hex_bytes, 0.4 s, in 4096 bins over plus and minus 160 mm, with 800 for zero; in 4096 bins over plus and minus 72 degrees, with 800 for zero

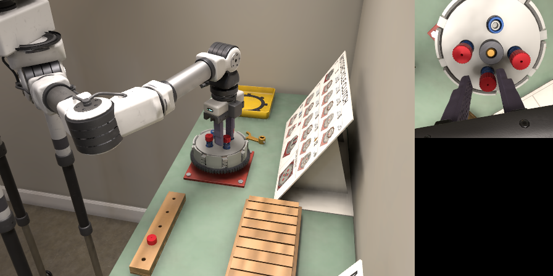R 29 568 916, 0 100 0, 64 0 77, 34. Base. Camera 685, -2 53 85, 100 3 0

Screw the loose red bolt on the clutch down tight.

7F78047F87FC802269B0B800800800
